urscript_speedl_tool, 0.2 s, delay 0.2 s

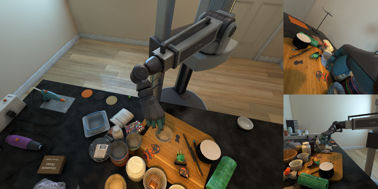R 71 534 266, 14 93 -33, 35 -36 -86, 5, tips 20 44 121, 22 57 121, 4 72 123, -9 31 78, -18 32 70. Camera 671, 0 77 63, 100 0 0

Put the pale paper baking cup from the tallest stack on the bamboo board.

speedl(in_tool([0.075, -0.045, 0.138, 0.02, 0.09, -0.21]), a=5)
rq_move(251)
set_thumb([0.000, 0.000, 0.000])
set_index([0.000, 0.000, 0.000])
set_middle([0.000, 0.000, 0.000])
set_ring([0.000, 0.000, 0.000])
set_little([0.000, 0.000, 0.000])
